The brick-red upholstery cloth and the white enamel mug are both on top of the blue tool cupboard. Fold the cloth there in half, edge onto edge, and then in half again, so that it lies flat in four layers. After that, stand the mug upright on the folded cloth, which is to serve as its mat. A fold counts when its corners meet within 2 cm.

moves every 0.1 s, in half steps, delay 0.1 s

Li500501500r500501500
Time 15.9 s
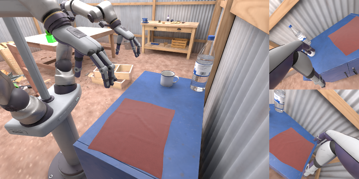C533 R469544345500600501594500467106t516488636i528615637m505616638r482616634 L490559445500600500406500533105t517512636i528385637m506384638r482384634

R502510496t500506501i499494501m500494500r501494500 L504506489t500494501i499506501m500506500r501506500
R507524490t500511501i499489501m500488500r501488500 L509516473t500489501i499511501m500512500r501512500
R514540482500502500500t500512501i499488500m500488500r501488500 L515528454t500488501i499513500m500512500r501512500
R517552477t500512500i499490500m500488500r501489500 L519534438500502500500t500488500i499511500m500512500r501512500
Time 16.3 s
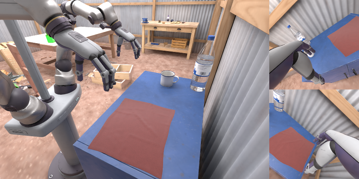C533 R470548344500600500594500467094t517496637i528606639m506607638r483607634 L492561441500600500406500533093t517504637i528394638m506393638r483393634

R521562471500502500500t500511500i499490500m500488500r501489500 L524542426t500489500i499510500m500512500r501512500
R523566467500502500500t500511500i499489500m500488500r501489500 L528544421t500489500i499512500m500512500r501512500
R523568467500502500500t500511500i499490500m500488500r501489500 L527546419500502500500t500489500i499511500m500512500r501512500
R523570467500502500500t500510500i499490500m500488500r501488500 L524548416t500490500i499511500m500512500r501512500
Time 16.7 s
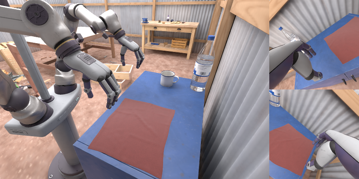C533 R475561337500600501594500465066t517510637i526593638m506592638r484593634 L497570425499600501406499534065t517490637i526409638m505408638r485408634

R524570469500502500500t500509500i499489500m500488500r501488500 L524550416t500491500i499512500m500512500r501512500
R524570469500502500500t500509500i499488500m500489500r501488500 L522550420499502498500t500491500i499512500m500511500r501511500
R523570467t500510500i499494500m500495500r500494500 L520552420499504498500t500490500i499506500m500505500r500506500
R523570467498504501500t500500499i500497500m500499500r500496500 L518552418500504500500t500500499m500501500r500503500
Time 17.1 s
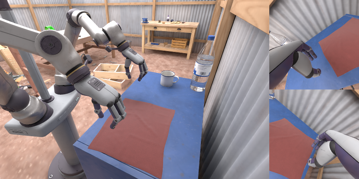C533 R480577331499600501593501464040t517522637i525579638m506577638r486578634 L502581407499600501407499536038t517478637i525423638m505423638r486423634

R523570470t501507498i499493498m500496499 L521554419t500492498i499507498m500504499
R522570473t500502500i500497500m500498500 L523556425498502501500t500498500i500501500m500502500
R520566477t500505499i500496499m500498499 L524554436t500495499i500503499m500501499
R518558484t501513497i499492498m500496498 L529552453499502498500t501489498i500505499m500503499
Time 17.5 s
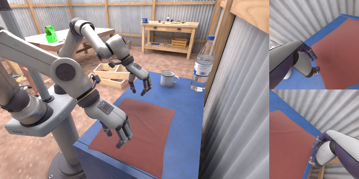C533 R485592324498600500593502463030t517527636i525574638m506575638r486576634 L507594390498600501407498538029t517472636i524427638m505425638r486424634

R513546490t500499500i500499500m500499500 L527544469t500499500i500501500m500501500
R509538496t500504500i500498500m500499500 L525538483t500496500i500502500m500502500
R505524496t499494502i500506501m500502501 L517524492t499506502i500495501m500498501
Rm500502501 L508510497
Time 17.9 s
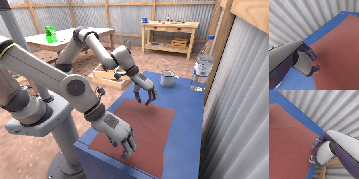C533 R488602322498600500593502463023t517532636i524570637m505573637r486576634 L513603384499600501408499538022t517467636i524430637m506427637r486424634

R500500500
hold
R500500500
R508510501 L507510500
R518526504502502499500 L518524497500498500500
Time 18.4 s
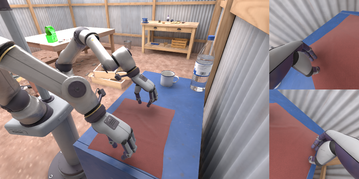C533 R488602322499600500593501463030t516529637i525575638m505575638r486576634 L513603384499600500408499538030t516472637i525426638m505425638r486424634

R522530503 L522532496
R517524500 L518524497
R510512497 L510514497500500500500
R506508498 L505508496
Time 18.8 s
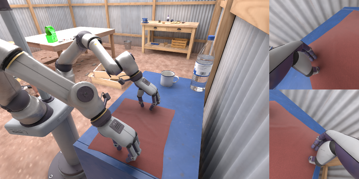C533 R492607323499600501592501462030t516529637i525575638m505575638r486576634 L517609383499600500407499537030t516472637i525426638m506425638r486424634

R503506498 L503508498
hold
Ri500500501
Rm500503501
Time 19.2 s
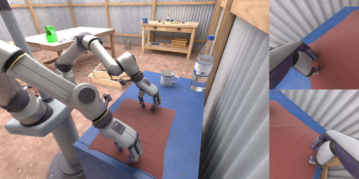C533 R493608322500600501592501462029t516528637i525574638m505573637r486576634 L518609383499600500407499537030t516472637i525426638m506426637r486424634

Lt501499499i500499500
Rm500503501 L500508500m500498500
Lm500498501
hold
Ri500501500 Li500499500r500503500
R498506501500500500500 Lt500496500i500502500m500499500r500506500
R498508501499500498500i500502500 L498510501t500493499i500503499m500501500
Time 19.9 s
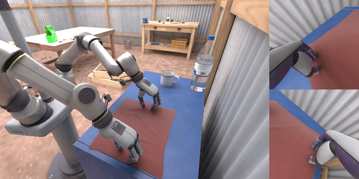C533 R493608322500600501592500462029t516528637i524574638m506575638r486576634 L518609383499600500407499537029t517471636i524426637m505426637r486426634

hold
hold
R500508500m500502501 Lt500501500r500501500
Li500499501
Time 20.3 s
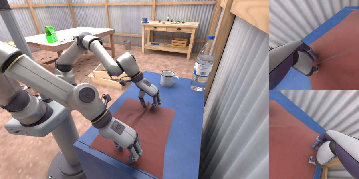C533 R493608322501600500592499462030t516529636i525575638m505575638r486576634 L518609383500600500407500537020t517465635i524429637m505428637r487430634

Lt500503501m500499501
Lt500503501
Rt500499501 Lt500503501r500501500
hold
Ri500499500
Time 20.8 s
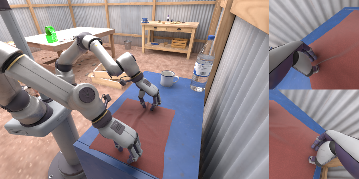C533 R493608322501600500592499462030t516529637i525575638m506575638r486576634 L518609383500600500407500537023t517468636i524429637m506428637r487431634

Rt500503500i500496500m500497500r500495500 Lt500497500i500502500m500501500
Rt500505500i500495500m500495500r501494500 Lt501487496i499507498m500504499
Ri499495500m500495500r501494500 L500512500t502475492i499514496m500508498r500501500
Rt500506500i499495500m500495500r501494500 Lt503472489i499516494m500509497
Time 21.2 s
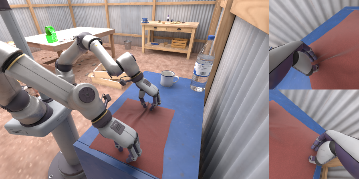C533 R492608323501600500592500462025t516530637i524571638m506572638r486571634 L518609383499600500407499537012t517460634i524433636m505431636r487432634

R502508499t500507500i499495500m500495500r501494500 Lt502481492i499512496m500506498r500502500
R502506499t501507499i499494500m500495500r501494500 L497508500i499510497m500504500r500503500
Rt501509499i499494500m500495500r501494500 L497510500t502488495i499512496m500504500r500504500
Rt501508499i499494500m500495500r501494500 Lm500504500
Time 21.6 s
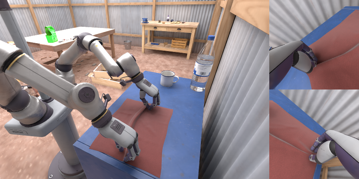C533 R492608323500600501592500462014t516534637i524564638m506565638r487563634 L518610383499600500407500537000t517447630i523439635m506438634r487435634

Ri499494500m500495500r501494500 Lt499515506i501493502m500494503r500501500
R500500500t500505500i499494500m500495500r501494500 L500500500500500500500t500510506i500497502m500499503r500505500
Rt500504500i499494499m500495500r501494500 Lt500507505i500497503
Rt500505500i499494499m500495500 Lt500500502i500499502m500501502r500505500
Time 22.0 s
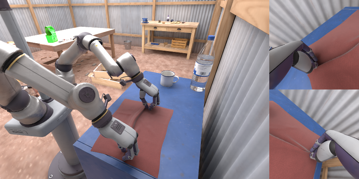C533 R492608323501600500592500462000t517541637i523557639m506559638r488556634 L518609383500600500407500537002t517456636i524436637m506438636r487439634

Rt500506500m500495500 Lt500498501i500503501m500503501r500505500
Rt500507500m500495500 Lt500496500i500504500m500504500r500505500
Rt501514495i499491497m500496498 Lt500496500i500505500m500504500r500505500
Rt503527489i499483493m500493496 Lt500495500i499505500m500505500
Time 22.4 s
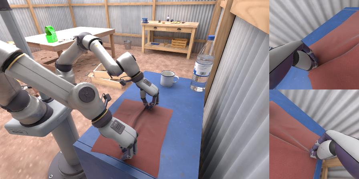C533 R492607323501600500592500462000t516542639i523556638m506554638r488553634 L518609383500600500407500537000t516454637i523440638m506442637r488445634

Rt505538481i498477489m500489494 Li499505500
R500504500t505536482 L500508500i499507499m500505500
R500506500 Lt501489496i499507497m500503498
L498510501t502476490i499515494m500507496
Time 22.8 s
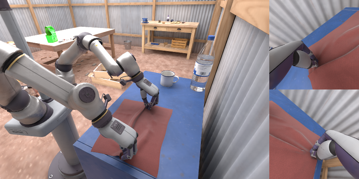C533 R493608323501600500592499462000t515546637i523554638m505552637r488553634 L518609383500600499407500537000t516454638i523443639m505445639r488448634

Rm500491495 Lt504464483i498521490m500510494
Lt505463482i498522490m500511494
hold
hold
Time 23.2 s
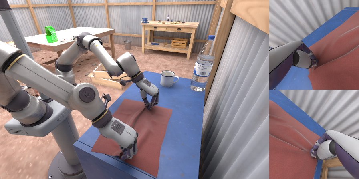C533 R493608323501600500592499462000t515546637i523554638m505552637r488553634 L518609383500600499407500537000t516450637i523443639m506445638r488448634

R500486500 L500490503500500497500t505466483
R503464500 L498468504498500494500
R505436504 L498438507494500489500
R508420504499500498500 L499420508495502486500
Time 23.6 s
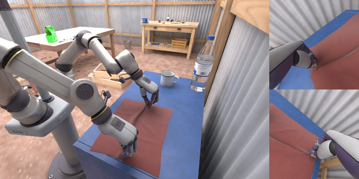C533 R493603323501600500592500462000t515547637i523554638m506552637r488553634 L518604383503600498407504537000t516449637i523442639m506445638r488448634

R510412507 L506412511494502485500
R517414510497502500500t501501500i500499500m500503500r500502500 L511414512494502485500t501503500i500502499m500499500r500496500
R524412512i500502500r500504500 L518416514495500486500
R526420511499502498500t501504499i500500499 L524420512494500489500
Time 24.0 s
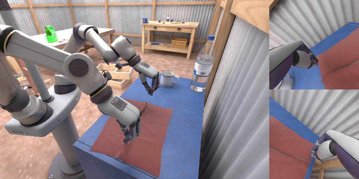C533 R496584325502600499592498461000t515545637i523555638m506554638r488554634 L520585385515599494409516538000t516452637i523442639m505444638r488446634

R520440510t502511496i500495498m500499499 L523438510497500492500t501491496i499507497m500503498
R515460506t502514496i499493497m500497499 L515458506498500494500t502485495i499510497m500504498
R508482501t502514495i499492497m500497498 L506482501t502487495i499509497
R503494500t501507497i500495498m500498499 Lt501493498i500505498m500502499
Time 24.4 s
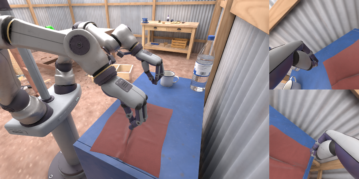C533 R500572326503600499592497461000t516547637i523557638m506555638r488556634 L525574387520598491410522537000t516452637i523443639m506445638r488444634

Rt501501499i500499499m500501500 Lt500500499i500501499m500499500
Rm500500501
Rt501504499i500498499m500499500 Lt500498499i500502499m500501500
R498502501t500504499 L500504500t500497499i500503499m500501500
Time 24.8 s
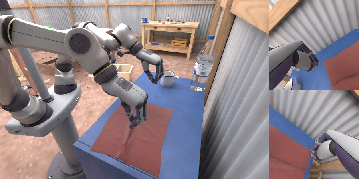C533 R500572326502600499592497461000t516546637i523558638m505556638r488556634 L525573387520598492410522537000t516454636i523442638m505444638r488444634

R492514499t500498500i500503501m500504500r500505500 L492514499502500503500t500502500i500498500m500496500r500495500
R480530497t500487500i501511501m500513500r499514501 L482528499503500508500t500512501i501490501m500485502r499486501
R469548496501498502500t500481500i502517500m500518500r498517500 L468548497505500514500t500520501i501488500m500482501r498481501
R464562495t500483500i502518501m500515500 L459562496506500518500t500517500i501484500m500486499r499488499
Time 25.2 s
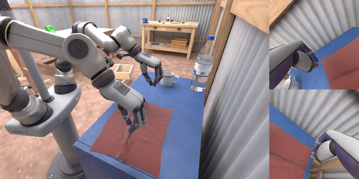C533 R497576326502600499592497461008t516539637i524565639m505564638r487566635 L522578387516598493409518538008t516460637i524436639m505435639r487434635

R462570493502500503500i501508499r499507499 L458570494509498521500i501490499r499493499
R465574494502500503500t500497500 L464570495510498520500m500497499
R475576494t501500500 L474574495505500514500t501500500
R486576495r500501500 L485576494502500506500
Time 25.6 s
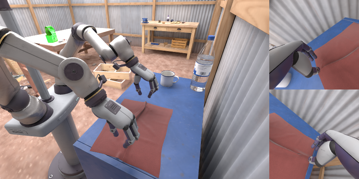C533 R489592324500600500592500461033t516527637i525576638m505575638r486576634 L513593386502600499407502538033t516473637i525424638m505424637r486424634

R496560498 L498562497
R502540499 L502540496
R503518500 L503518500
R502508499
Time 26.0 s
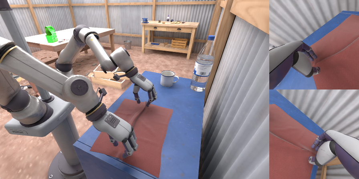C533 R489603324500600500592500461032t517527637i525576638m505576638r486576634 L512604385501600499407501537032t517473637i525424638m506424637r486424634

hold
hold
R502500499 L502502499
R509510496 L512510496
R517520492 L520520493
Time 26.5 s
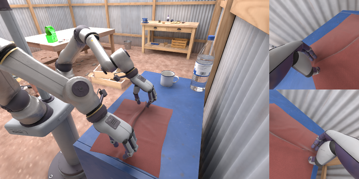C533 R489603324500600500592500461032t517527637i525576638m505576638r486576634 L512605385501600499407501538032t517473637i525424638m505424637r486424634

R517522492 L521522491
R514518495 L515518494
R510512497 L509512496
R504506499 L506508498
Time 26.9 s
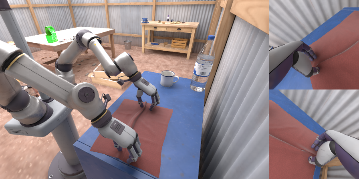C533 R492608322500600500592500461032t517527637i525576638m505575638r486576634 L516609384501600499407501538032t517473637i525424638m505424637r486424634

R502506499m500501500
R502506499
hold
Lt500498500
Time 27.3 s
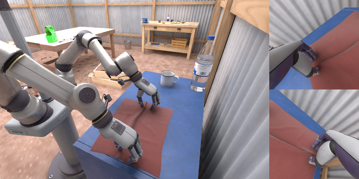C533 R493608322500600500592500461033t517527637i525576638m505575638r486576634 L517609383500600499407501537033t517474637i525424638m505424637r486424634

Rm500501500
hold
L502508499500500500500t500498500
Rt500501500m500501501
Lt500497500
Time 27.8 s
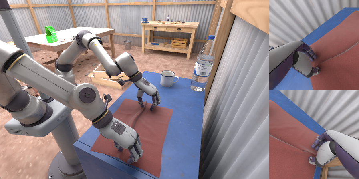C533 R493608322500600500592500461033t516527637i525576638m506576637r486576634 L517609383500600499407500537033t516474637i525424638m506424637r486424634

hold
L500510500501500502500
R502508499501498502500
Rt500502501 L502510499501500502500
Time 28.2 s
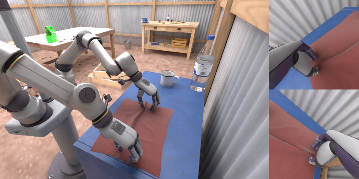C533 R493608322500600500592500461032t516527637i525576638m505575638r486576634 L516609383499600500407499537032t516473637i525424638m506424637r486424634

Rm500502501 Li500501500
Rt500502500
R500508500 Lm500500501
Lt500498499
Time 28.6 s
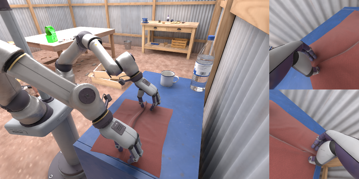C533 R493608322500600501593501462032t516527637i525576638m506575638r486576634 L517609383499600500407499537031t516472637i525425638m506425637r486424634

Rm500502501 Lm500499501
hold
Lt500501500
Rt500504500i500497500m500498501r500497500 Lt500499501i500502501m500501501r500503500
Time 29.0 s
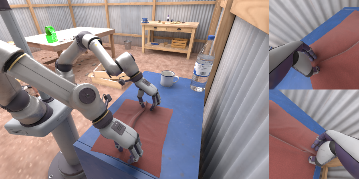C533 R493608322500600501592500462031t516528637i525576638m506575638r486576634 L517609383499600500407500537028t517471636i525425638m505426637r486424634

Rt500506500i500495500m500495500r500495500 Lt500497501i500504501m500504501r500505500
Rm500495500r500495500 Li500505500r500505500
Rt500505500i500495500m500495500r500495500 L498512501t500495500i499507499m500505500r500505500
Rt500505500i500495500m500495500r500495500 Lt500494500i499507500m500505500r500505500
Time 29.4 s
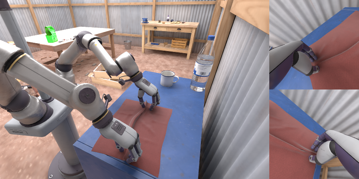C533 R493608322500600501593500462023t516532637i524571638m505570638r486571634 L517609383500600500407500537023t517469637i524430638m506429638r486429634

R502506499t500506500i500495500m500495500r500495500 Lm500505500r500505500
Rt500506500i500495500m500495500r500495500 Lt500494500i499505500m500505500r500505500
Rt500506499i500495500m500495500r500495500 Lt500494499i499507499m500505500r500505500
Rt500506499i500495500m500495500r500495500 Lt500494499m500505500r500505500
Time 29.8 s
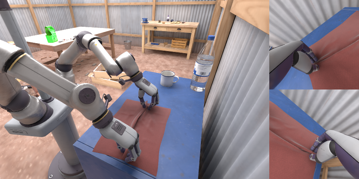C533 R493608322500600501593501462011t516537637i524565638m506564638r487565634 L517609383499600500407499537011t517464637i523437638m506436638r487435634

Rt500506500i500495500m500495500r500495500 Lt500493499i499505500m500505500r500505500
Ri500495500m500495500r500495500 L500510500t500495500i500504500m500504500r500505500
R500508500t500505500i500495500m500495500r500495500 Lt500495500i500505500m500504501r500505500
Rt500501500i499494500m500495500r500495500 Lt500494500i500506499m500504500r500505500
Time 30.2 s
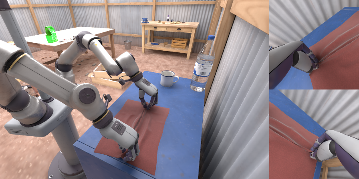C533 R493608322500600501593500462001t516542638i523560638m506559638r488559634 L517609383499600500407499537000t517459637i523443638m506442638r488442634

Ri499493498m500494499r500495500 Lt500499500m500505500r500505500
R499508498t501510497m500497498 Lt501490497i499506498m500503499
R497508500t503524492i499487495m500494497 Lt502477491i499514494m500507496
Rt504535484i498481491m500491494 Lt504465485i498521491m500509495
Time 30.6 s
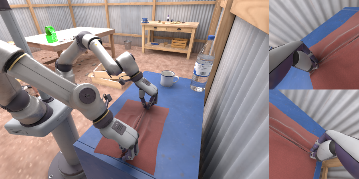C533 R493608322500600501593500462000t516542638i523557638m506557638r488553634 L517609383499600500407499537000t517459638i523444638m505445638r488447634

Rt505537482i498479490m500489494 Lt504462482i498523489m500510494
hold
hold
R500488500 L498494501500500497500
R501468502500502500500 L498474504498500494500
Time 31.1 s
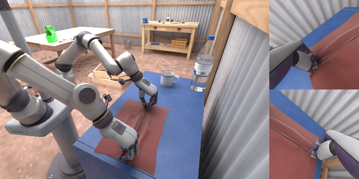C533 R493608322500600501593500462000t516544637i523557639m505557638r488553634 L517609383499600500407499537000t517458638i523444638m505445638r488447634

R502440503498502497500 L499442506496500488500
R506422505 L503422508495502484500
R510414507499500498500 L507414510494502485500
R516414511499500498500 L514416512495502486500
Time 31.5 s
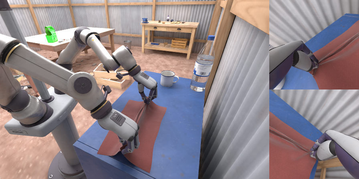C533 R494596323501600500592499461000t516544637i523557639m506557638r488553634 L517598384507600498408507538000t517458638i523444638m506446637r488447634

R521418511 L521418511496500488500
R524424512499502498500 L526424511496500488500
R520440510 L522440509496502491500
R515460506 L515460506498502494500
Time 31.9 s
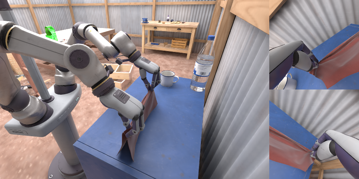C533 R498579325503600499592497461000t516544637i523557639m505557638r488553634 L522581386516598494409517538000t517458638i523444638m506446637r488447634

R510482503 L508482504
hold
hold
hold
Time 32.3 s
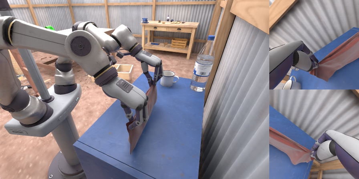C533 R500573326503600499592497460000t516544637i523557639m505557638r488553634 L524575387519598493410520539000t517458638i523444638m505446637r488447634

hold
hold
hold
hold
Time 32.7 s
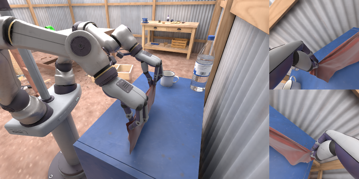C533 R500573326503600499592497461000t516544637i523557639m505557638r488553634 L524575387519598493410520539000t517458638i523444638m506446637r488447634

hold
hold
hold
hold
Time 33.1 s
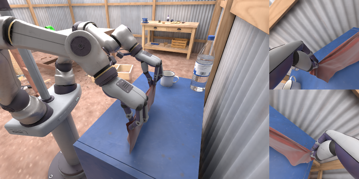C533 R500573326503600499592497461000t516544637i523557639m506557638r488553634 L524575387519598493410520539000t517458638i523444638m506446637r488447634

hold
hold
hold
hold
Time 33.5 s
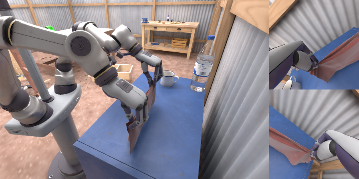C533 R500573326503600499592497461000t516544637i523557639m505557638r488553634 L524575387519598493410520539000t517458638i523444638m505446637r488447634

hold
hold
hold
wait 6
R492512503 L494512505
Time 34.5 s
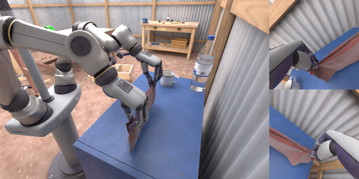C533 R500573326503600499592497461000t516544637i523557639m506557638r488553634 L524575387519598493410520539000t517458638i523444638m505446637r488447634

R483526508 L483526508
R470534513 L471534515500500503500
R458538517 L460536517501500504500
R449536521 L451536522502500506500
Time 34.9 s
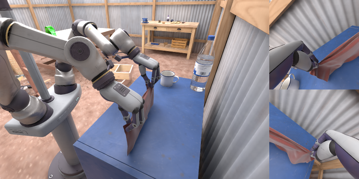C533 R497578328503600499592497460000t516544637i523557639m505557638r488553634 L520580389518598493410519539000t517458638i523444638m506446637r488447634

R445538524501500502500 L445538524503500508500
R445540524 L447540525504500509500
R447544523 L450546523504500509500
R447546523501500502500 L450546523503500508500
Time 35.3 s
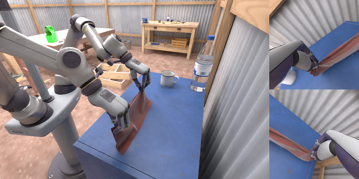C533 R485586333502600499592497460000t516544637i523557639m505557638r488553634 L509588394513599495409514539000t517458638i523444638m505446637r488447634

R447548523 L450548523504500509500
R449548521502500503500 L450548523503500510500
R451546522 L453546521503500510500
R456540521 L457542520504500509500
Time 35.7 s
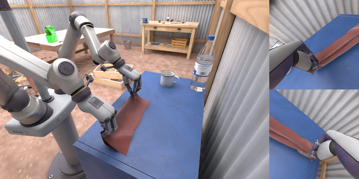C533 R474597337501600499592499460000t516544637i523557639m506557638r488553634 L497598398507600497408507539000t517458638i523444638m505446637r488447634

R462536516501500502500 L464536515504500509500
R470530513 L472528513503500508500
R479520509 L480520510
R488512504 L488512507
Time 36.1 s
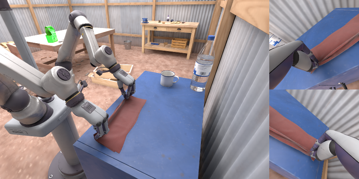C533 R465604341500600500592500460000t516544637i523557639m506557638r488553634 L489606402501600500408501539000t517458638i523444638m506446637r488447634

L497504502501500502500
hold
R500500500
hold
